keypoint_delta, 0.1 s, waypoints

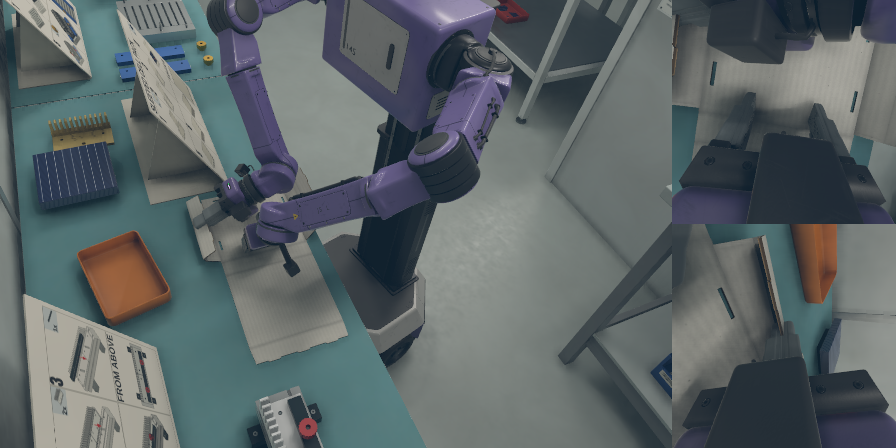R -214 937 799, -80 50 -33, -46 -87 -19, 2. L -74 951 767, -20 86 46, 92 0 40, 66. Base. Camera 1820, 7 75 66, 100 -10 0

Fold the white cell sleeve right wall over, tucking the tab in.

R510497503507510503501502501 L500508500503500502496500497 B500500499
